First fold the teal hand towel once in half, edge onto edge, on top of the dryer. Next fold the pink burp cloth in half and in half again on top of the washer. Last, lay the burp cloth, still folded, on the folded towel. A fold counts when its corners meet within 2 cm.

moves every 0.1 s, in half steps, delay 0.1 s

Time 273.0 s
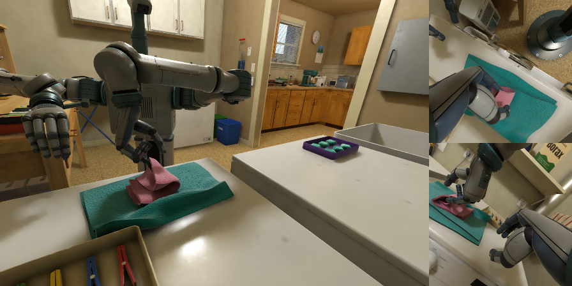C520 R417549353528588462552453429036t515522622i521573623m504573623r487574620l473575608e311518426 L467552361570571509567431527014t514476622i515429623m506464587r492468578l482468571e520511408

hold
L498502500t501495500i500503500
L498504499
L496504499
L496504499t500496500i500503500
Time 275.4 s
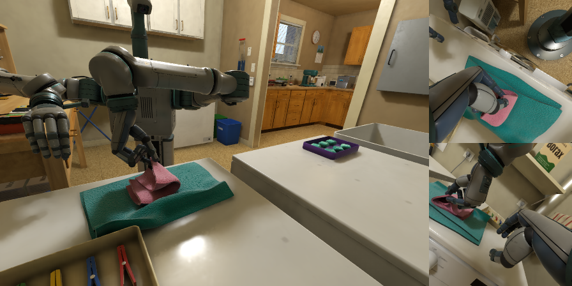C520 R417549353528588462552453429036t515522622i521573623m504573623r487574620l473575608e311518426 L465554360570571509567431527000t515460624i517444621m506463588r492468578l482468571e518512407

L493500489i499499500
L493500487499498502500t500488495i500505498m500502498r500501498l501500499
L491500488499498502500t502481492i502512496m500502496r500501496l501501497
L491500490500496502500t502477490i503517494l502501496e490506492
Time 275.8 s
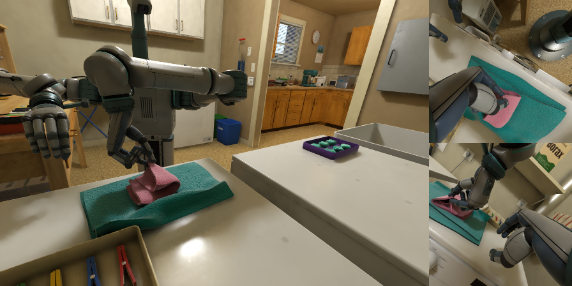C520 R417549353528588462552453429036t515522622i521573623m504573623r487574620l473575608e311518426 L463554358570571510567431528000t515461623i517444621m506463587r492468578l482468571e516512405

L491500490m500502496r500501496l502501496e490508492
L491502488498496500500m500502496r500501496l502500496
L491502488t501477490i502516494r500501496l502501496
L491502488499498502500m501502496r500501496l501501496
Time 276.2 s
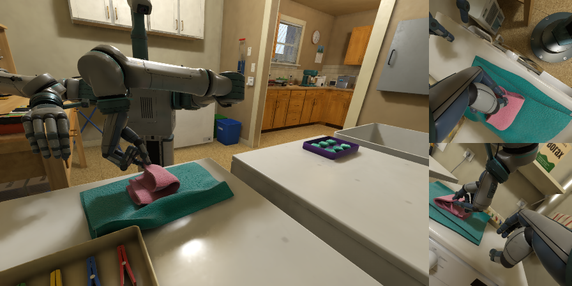C520 R417549353528588463552453429036t515522622i521573623m504573623r487574620l473575608e311518426 L461555355568572512567432530000t516458623i517447620m506463585r492470574l483469566e514513404

L490500486499496502500i500516493m501502496r500501496l501501496
L491500488t501477490i494513494m501502496r500501496
L494500491t502477490m501502496r500501496l500500498
Li497515493m501501496r500501496
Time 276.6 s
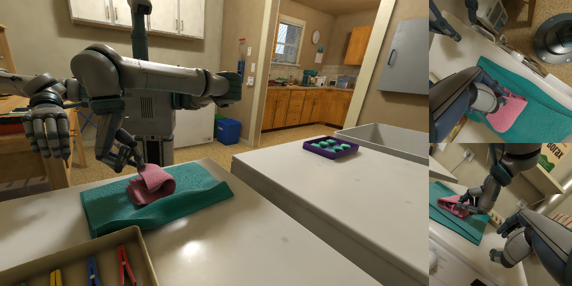C520 R417549353528588462552453429036t515522622i521573623m504573623r487574620l473575608e311518425 L459555353567573513567433532000t514456622i523448620m506464583r492471570l484471560e511513402

Lr500501496l500499499
Lr500500496l501499499
Lm501501496
Ll500499499
